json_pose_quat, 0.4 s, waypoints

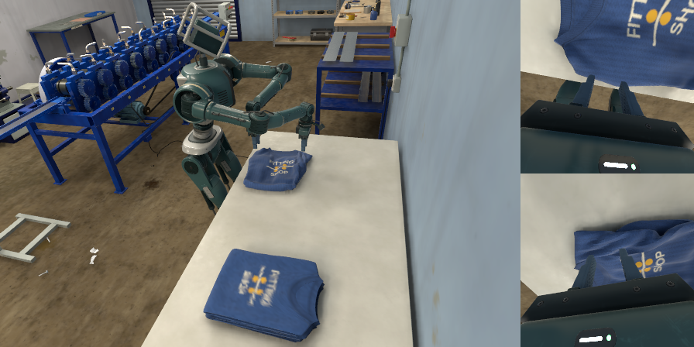R 512 10 905, -4 -2 -100, -1 -100 2, 43. L 258 1 903, 2 -4 -100, -1 -100 4, 44. Base. Camera 749 -1478 1817, -25 77 -58, 96 26 -7
{"right": {"position": [0.512, 0.010, 0.905], "rotation": [0.012, 1.000, -0.004, -0.022], "gripper": 0.043}, "left": {"position": [0.258, 0.001, 0.903], "rotation": [0.019, 1.000, -0.003, 0.009], "gripper": 0.044}, "base": [0.000, 0.000, 0.000]}

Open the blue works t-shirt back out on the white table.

{"right": {"position": [0.516, 0.045, 0.899], "rotation": [0.003, 1.000, -0.004, -0.005]}, "left": {"position": [0.255, 0.036, 0.897], "rotation": [0.010, 1.000, -0.003, 0.001]}}
